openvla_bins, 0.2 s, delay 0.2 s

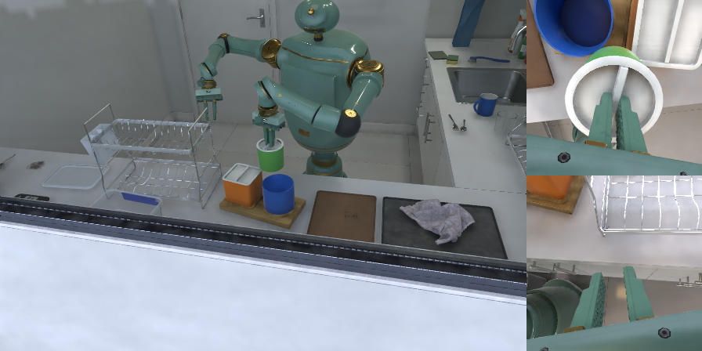R -229 -255 1749, 7 100 -1, -100 7 3, 22. L 25 -120 1472, 6 82 57, -82 -29 50, 7. Base. Camera 994, -7 -82 -57

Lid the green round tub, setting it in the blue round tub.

128 128 128 128 128 128 50 133 143 108 127 121 123 0 128 128 128
